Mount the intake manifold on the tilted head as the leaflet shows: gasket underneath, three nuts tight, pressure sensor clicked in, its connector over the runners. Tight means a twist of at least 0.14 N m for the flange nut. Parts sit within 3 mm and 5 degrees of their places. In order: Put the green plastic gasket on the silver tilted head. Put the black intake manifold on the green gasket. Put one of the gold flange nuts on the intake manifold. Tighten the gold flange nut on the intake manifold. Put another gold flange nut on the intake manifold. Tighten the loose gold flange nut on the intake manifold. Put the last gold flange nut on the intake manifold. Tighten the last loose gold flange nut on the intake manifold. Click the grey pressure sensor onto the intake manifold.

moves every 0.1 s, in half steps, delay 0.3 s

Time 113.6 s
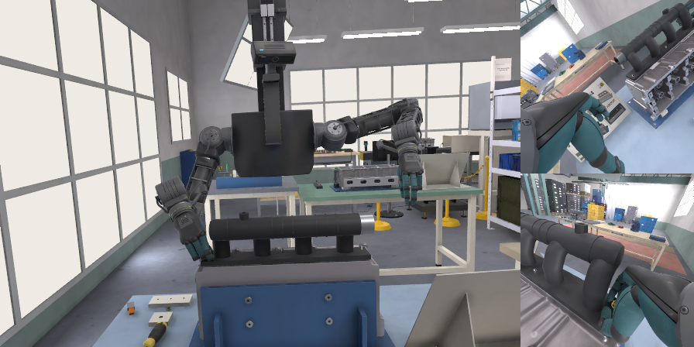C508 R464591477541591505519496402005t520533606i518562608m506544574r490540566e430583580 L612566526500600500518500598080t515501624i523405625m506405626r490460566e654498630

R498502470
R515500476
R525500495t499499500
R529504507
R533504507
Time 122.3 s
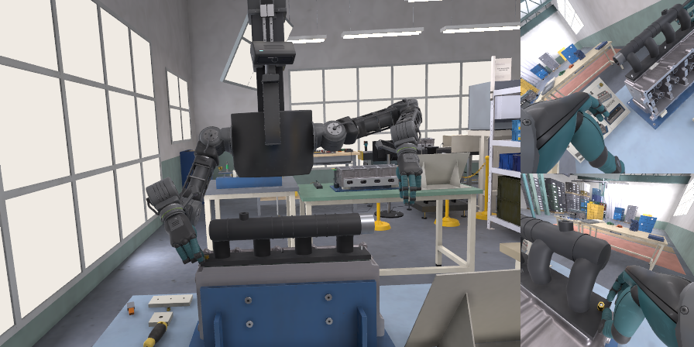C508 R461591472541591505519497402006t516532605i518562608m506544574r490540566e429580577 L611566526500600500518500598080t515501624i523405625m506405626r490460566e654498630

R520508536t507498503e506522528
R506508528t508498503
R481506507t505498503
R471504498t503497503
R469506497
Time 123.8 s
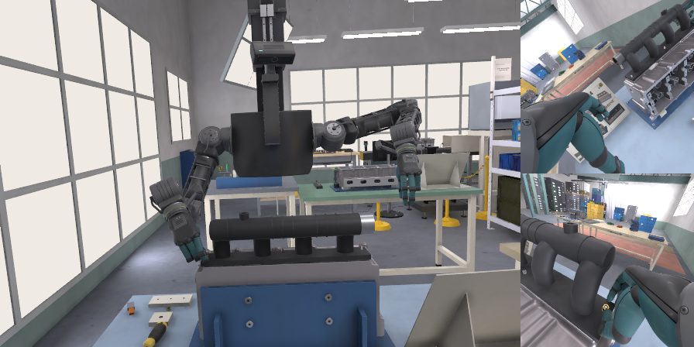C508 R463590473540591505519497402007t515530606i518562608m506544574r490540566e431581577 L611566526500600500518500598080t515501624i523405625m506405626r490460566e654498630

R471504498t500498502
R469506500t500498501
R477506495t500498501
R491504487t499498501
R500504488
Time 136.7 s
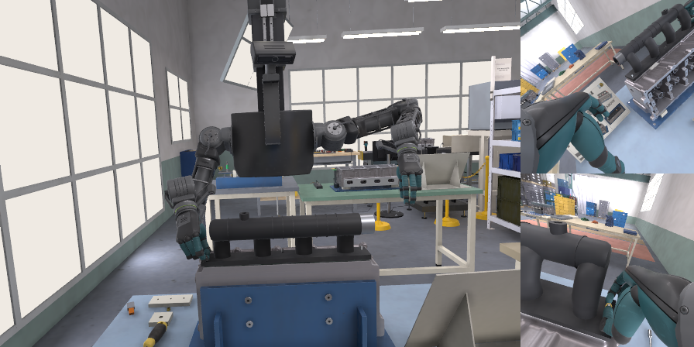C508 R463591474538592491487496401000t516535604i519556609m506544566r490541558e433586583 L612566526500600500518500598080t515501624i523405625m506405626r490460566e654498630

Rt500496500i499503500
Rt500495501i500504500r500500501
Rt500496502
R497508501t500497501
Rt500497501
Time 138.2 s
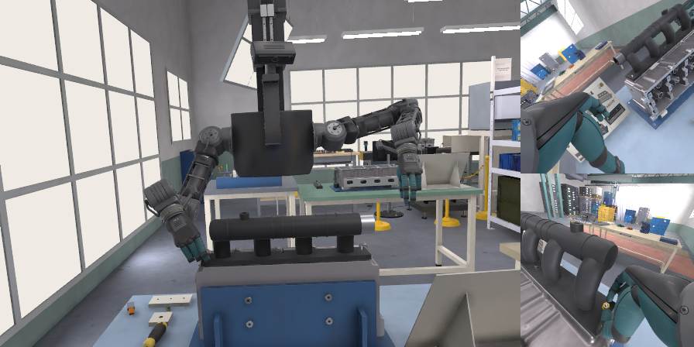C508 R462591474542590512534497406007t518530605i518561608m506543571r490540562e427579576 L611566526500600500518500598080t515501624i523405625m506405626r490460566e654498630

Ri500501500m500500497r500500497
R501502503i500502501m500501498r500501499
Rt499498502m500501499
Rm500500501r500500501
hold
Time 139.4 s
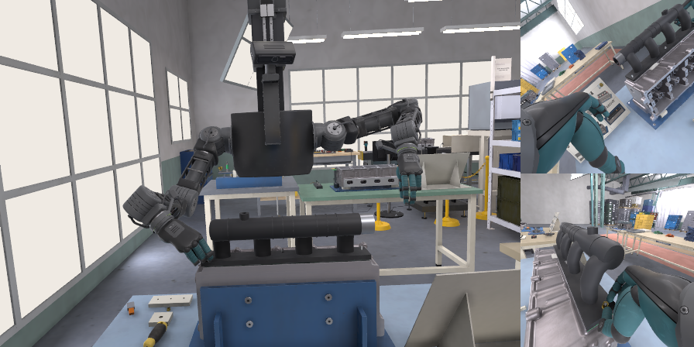C508 R462591474542586528563494422003t517533604i518558607m507543569r490541562e428568565 L611566526500600500518500598080t515501624i523405625m506405626r490460566e654498630

Rt502516493i504482489m500500497r500501497
R505506503500502500500m500500497
Rr500501498
R504508505499506502500t502516491m500501498r500501498
R506508506498520506500
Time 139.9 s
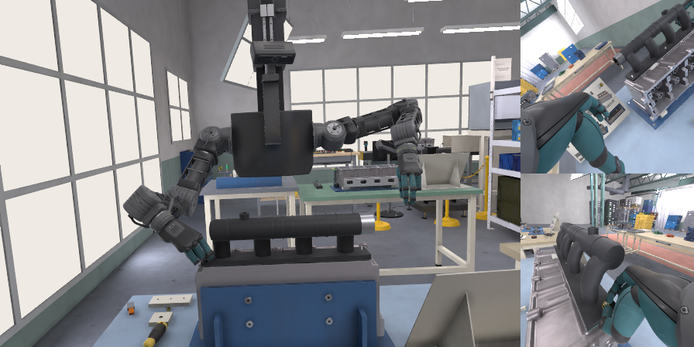C508 R462591474542586528563494422000t518535605i519556608m507543566r490542558e428568565 L611566526500600500518500598080t515501624i523405625m506405626r490460566e654498630

R506508506497536512500
R505508508497546512500
R506508506498548511500
R506508506500546507500
R507508504498546506500e512536536
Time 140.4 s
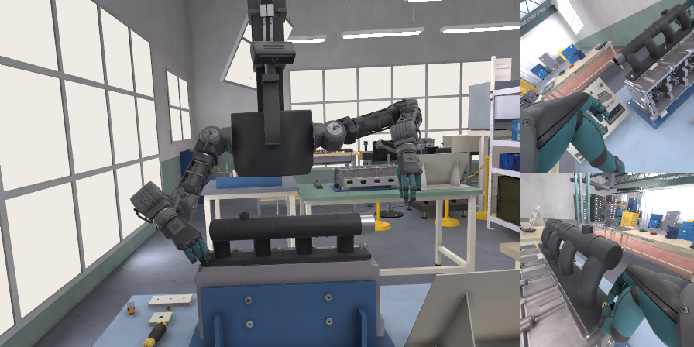C508 R462591474542589518548496412000t519535605i519556608m507544563r490543556e427573570 L611566526500600500518500598080t515501624i523405625m506405626r490460566e654498630

R507510504500546504500
R507510504501544503500
R506510502502530501500
R507510500502516501500t501513494i503486491
R507510500t501504498i501495497
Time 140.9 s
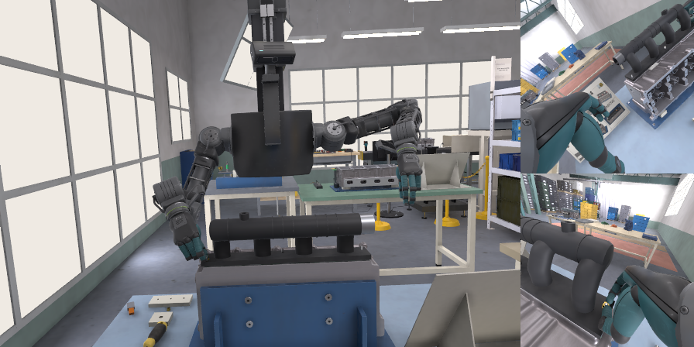C508 R462591474540592500509496400000t518535605i519556608m507544563r490543556e428582580 L611566526500600500518500598080t515501624i523405625m506405626r490460566e654498630

Rt501499500i500501500
Rt501496501i500503500
Ri499504500
Rt500496501
hold
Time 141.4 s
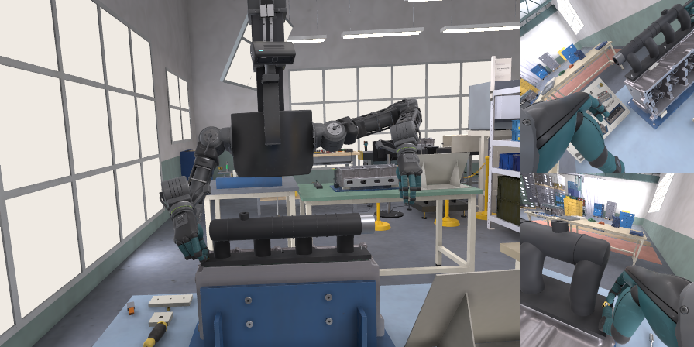C508 R462591474540592496498497400001t518535605i519556607m507544563r490543556e430584582 L611566526500600500518500598080t515501624i523405625m506405626r490460566e654498630

Rt501497501i500502501
hold
Rt501497502i499502502
R502506501500492500500i499503502
R500506500501460498500
R495506497502428494500
R492506495504418486500
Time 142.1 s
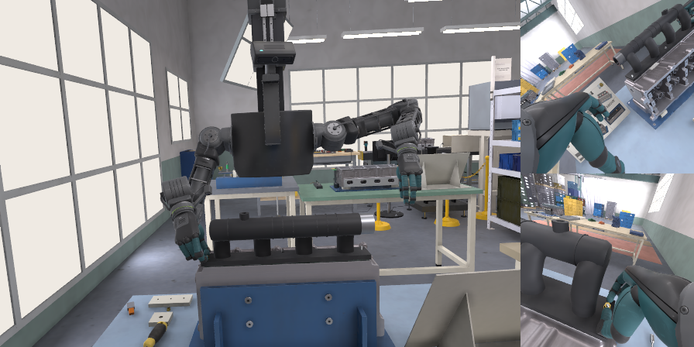C508 R462591474539592496498497400006t518531604i518559607m507544563r490543556e430584582 L611566526500600500518500598080t515501624i523405625m506405626r490460566e654498630

R493506493505422482500
R498506496504438483500t498499501i499503502
R501504498502464489500t498499501
hold
Ri499502502
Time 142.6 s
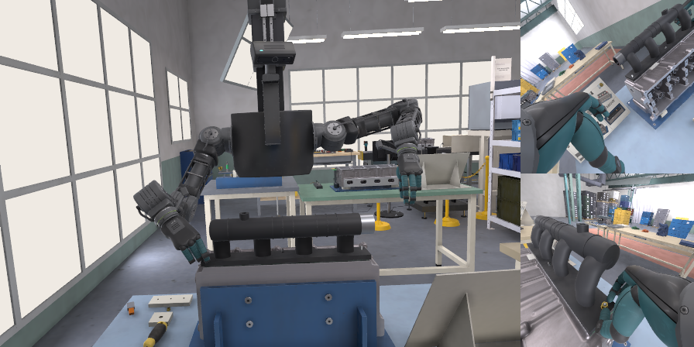C508 R461591473542588521550496414007t520530605i518560607m507544563r490543556e426572569 L611566526500600500518500598080t515501624i523405625m506405626r490460566e654498630

hold
Ri500501500m500499511r500497510
Rt499503500i500499499m500499510r500497509
R502506504t499504499i500497498m500500505r500499504
R506506509i501497498m500500497r500500497
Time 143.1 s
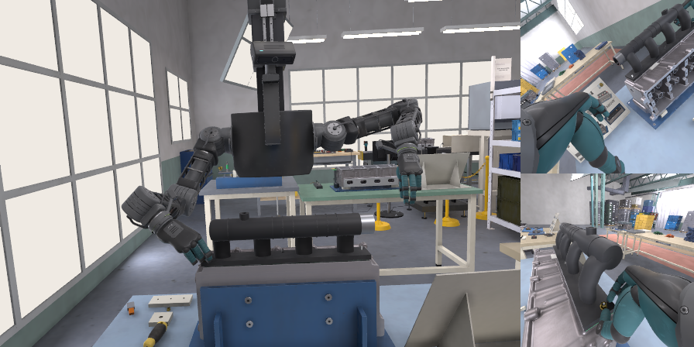C508 R462591473543586528563494422008t518529606i518561608m507544563r490543556e428567564 L611566526500600500518500598080t515501624i523405625m506405626r490460566e654498630

R509504508t500506499i501492497m500500497r500500497
R507504507t501511496i502488494m500500497r500500497
R505506503t502516494i503485492m500500497r500501498
Rt502515493i503485491r500501497
Rt502516492i503484490m500500497
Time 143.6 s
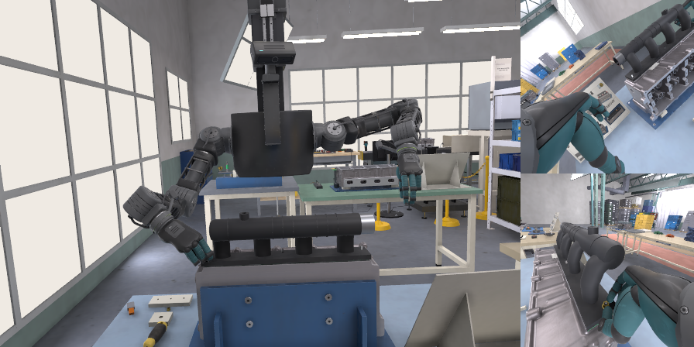C508 R462591474542586528563494422001t518534604i519557606m507543569r490541561e428568565 L611566526500600500518500598080t515501624i523405625m506405626r490460566e654498630

R505508503500502500500t502516492r500501498
Rm500501498
R507508504500502500500i503483489m500501498r500501499
R507508504501508503500
R507508504497524508500
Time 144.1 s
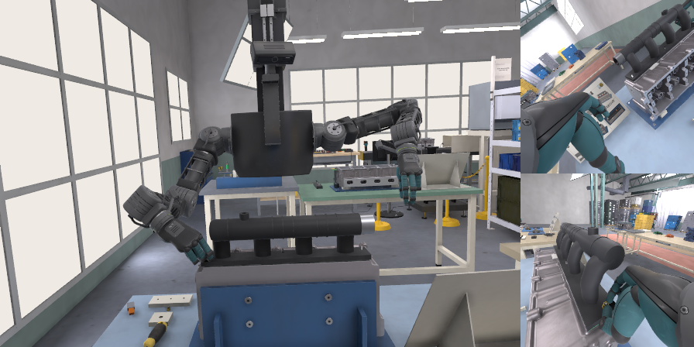C508 R462591474543586527562494422000t518535605i519557607m507543565r490542557e427568565 L611566526500600500518500598080t515501624i523405625m506405626r490460566e654498630

R504508505495536511500
R504508505496542510500
R505508503499544509500
R507510504500544507500e508534536
R507510504500542507500e512532534
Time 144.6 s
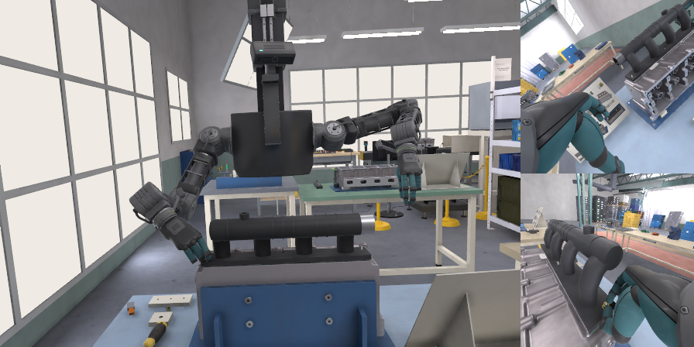C508 R462591474542589519550495414000t517535605i519556607m507544563r490543556e426573571 L611566526500600500518500598080t515501624i523405625m506405626r490460566e654498630

R508510503500542504500
R506510502501538503500
R506510502502524501500
R507510500502510501500t503510496i502490494
R507510500t501502499i501498499
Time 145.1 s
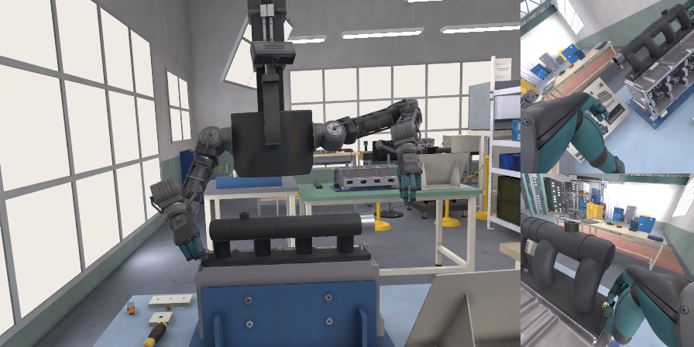C508 R462591474540591502514496401000t516536604i519556607m507544563r490543556e427581579 L611566526500600500518500598080t515501624i523405625m506405626r490460566e654498630

R507510500500502500500t500498500i500502500
Rt500496500i499503500
Ri499503500
hold
Rt501498502
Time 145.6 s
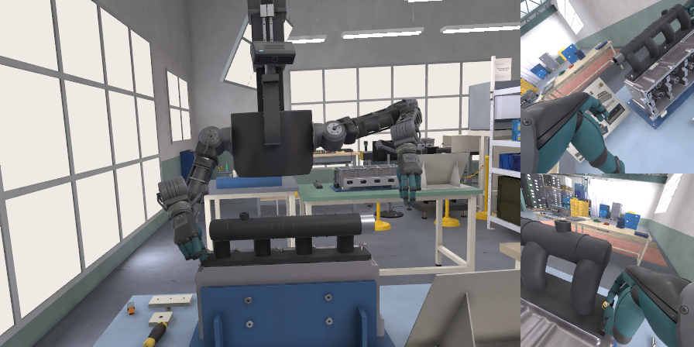C508 R462591474540592498504496400000t515536604i519557607m507544563r490543556e428583581 L611566526500600500518500598080t515501624i523405625m506405626r490460566e654498630

R503506502
R502506501501484498500t501498503i500501501
R498506499500452496500t501497503
R496506495501428491500i500501501
R493506493504424486500
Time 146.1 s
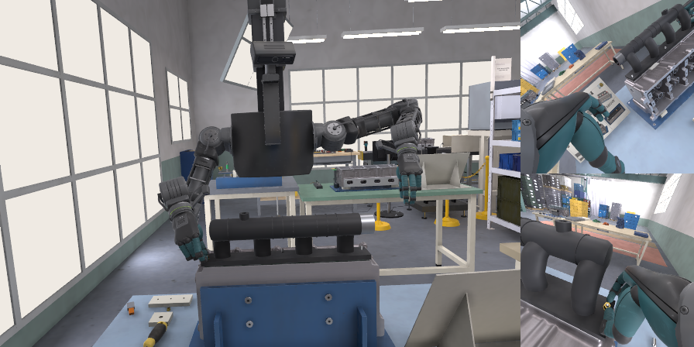C508 R462591474540592498504496400004t515533603i518559607m507544563r490543556e428583581 L611566526500600500518500598080t515501624i523405625m506405626r490460566e654498630

R493506493505428482500t498498502
R496506495504450486500t497498502i500502501
R500504500502478494500t497499502
hold
Rt498500500
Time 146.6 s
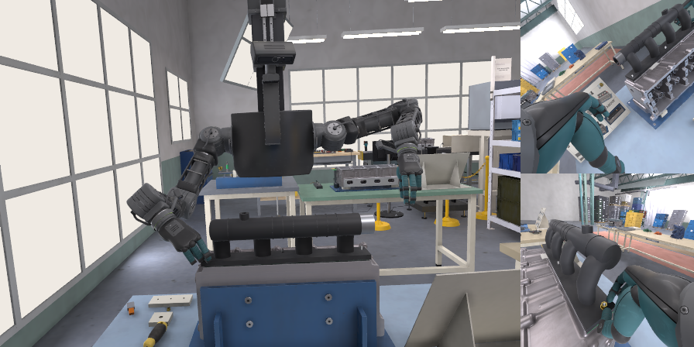C508 R461591473543587526559495419006t517531605i519559607m507544563r490543556e426570568 L612566526500600500518500598080t515501624i523405625m506405626r490460566e654498630

Ri499500500
hold
hold
R504504505
R509504508t503502502i500497501m500499508r500498508
R509506508t504503502i501496501m499499511r500497510
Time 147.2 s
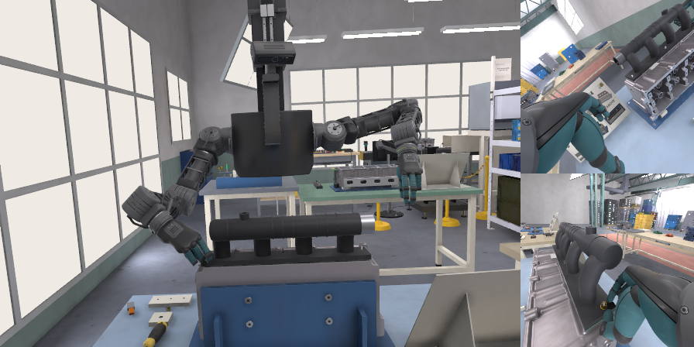C508 R462591473542586528563495422007t514531605i518560607m507544563r490543556e427567565 L612566526500600500518500598080t515501624i523405625m506405626r490460566e654498630

Rt504503502i500495500
Rt504503502i501495500
R511508505501498498500t503504501
Ri500499499
Rt503504501
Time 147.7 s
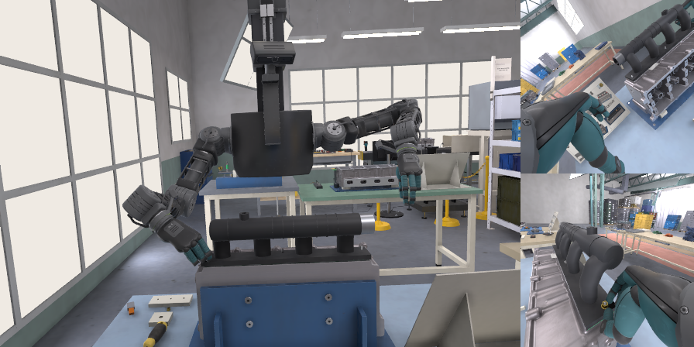C508 R462591474542586528562495422002t515533605i518557608m506543573r490540566e427568565 L611566526500600500518500598080t515501624i523405625m506405626r490460566e654498630

Rt502504501
Ri500499499
Rt503501500i501497498
Rt503509496i502490494m500500498r500501498
Rt504516492i503484489m500500497r500500497
Rt503517491i504483488
Rm500500497r500500497
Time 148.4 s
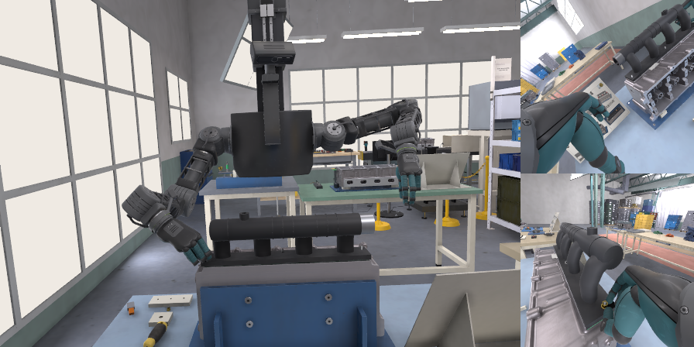C508 R461591474542586528563495422001t515534605i518558608m506543574r490540566e427568565 L611566526500600500518500598080t515501624i523405625m506405626r490460566e654498630

Rm500500497r500500497
R508508505500502500500m500500497
Ri504482488m500500497r500500497
R508508505500502500500
R507508504499504502500m500500497r500501497
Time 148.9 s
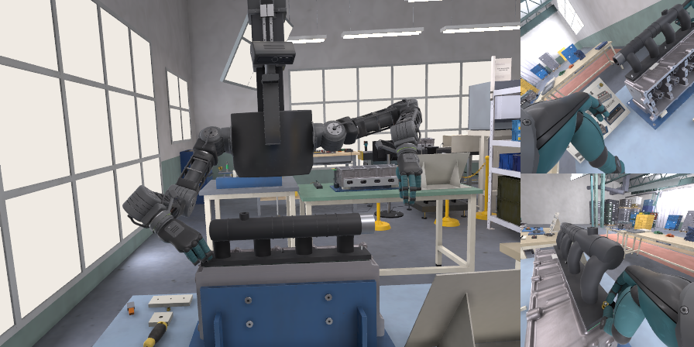C508 R462591474542586528563494422000t516536604i519556608m506544570r490540562e427568565 L611566526500600500518500598080t515501624i523405625m506405626r490460566e654498630

R507508504498518506500
R507510504498536511500m500500497r500501498
R507510507497548512500
R508510505497552512500
R508508505499552509500m500501499r500501499e507540545
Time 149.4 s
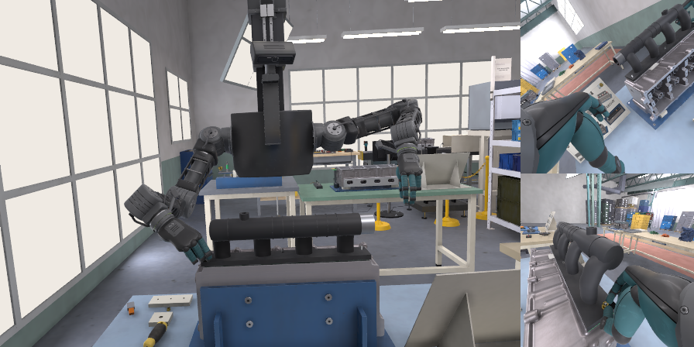C508 R462591474542587524558495419000t516536605i519556608m506544565r490541558e426570567 L611566526500600500518500598080t515501624i523405625m506405626r490460566e654498630

R508508505500552507500
R510508504500550504500
R508510503501550503500
R509510501502536501500
R509510501502518501500t505514493i503485490r500501499
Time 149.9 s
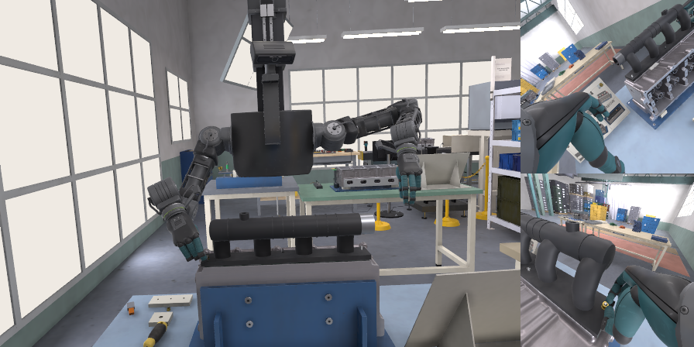C508 R461591474540591504517497402000t515536604i519556608m506544563r490542556e426580579 L611566526500600500518500598080t515501624i523405625m506405626r490460566e654498630

R510510499500506500500t502506498i501493496r500501500
Rt500499500i500501500r500499500
Rt501497501i500503500r500499501
Rt501495502i500504500
Rt501495502
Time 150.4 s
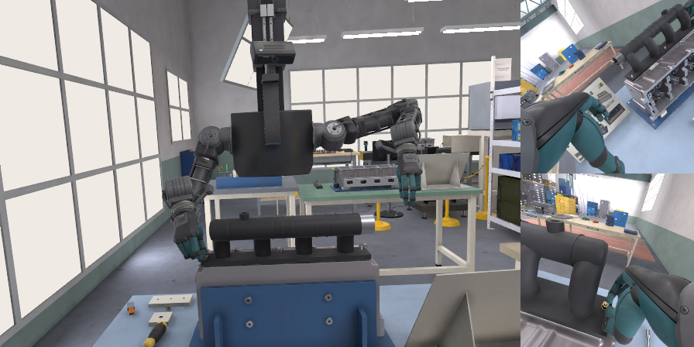C508 R461591474539592493492496400000t514536604i519556608m506545563r490543556e428584583 L611566526500600500518500598080t515501624i523405625m506405626r490460566e654498630

Rt501496502
Ri499502500
Rt502497502
R503508502t502497503i499502501
R503508502500496500500t502496503
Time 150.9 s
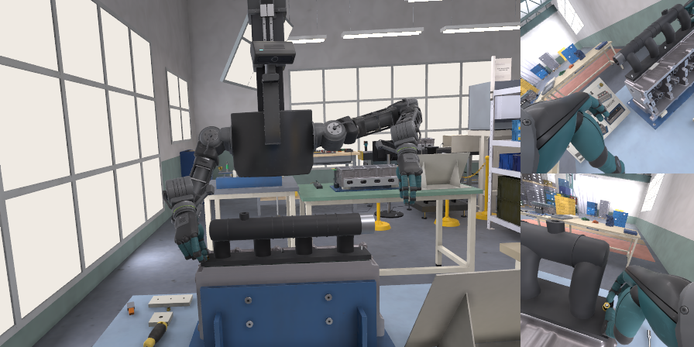C508 R462591474539592493492496400004t513533603i519559608m506545563r490542557e429584583 L611566526500600500518500598080t515501624i523405625m506405626r490460566e654498630

R500506500501466498500
R498506499502428494500
R493506496503412488500
R493508493504416483500t502498503i500502500m500499511r500498509
R495506492505426482500t501500501i500499499
R499504497502452485500t501503500i500497499m500500505r500500504
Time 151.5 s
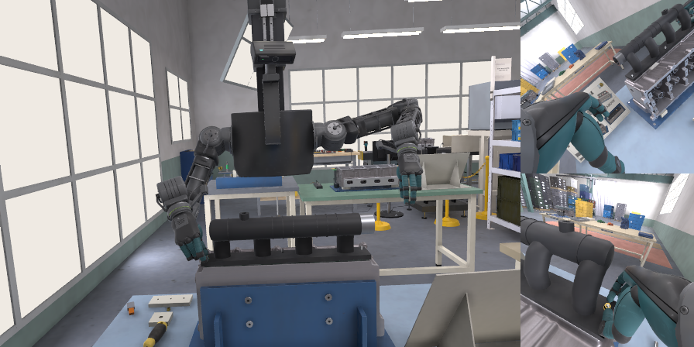C508 R463591474540591504516497401007t516531604i518560608m506545563r490542557e426580579 L612566526500600500518500598080t515501624i523405625m506405626r490460566e654498630

Rm500500497r500500497
Rt499501502i500503501m500500502r500500502
Rm500500502
Ri499506502m500501504
Rt499498503i500502501m500500502
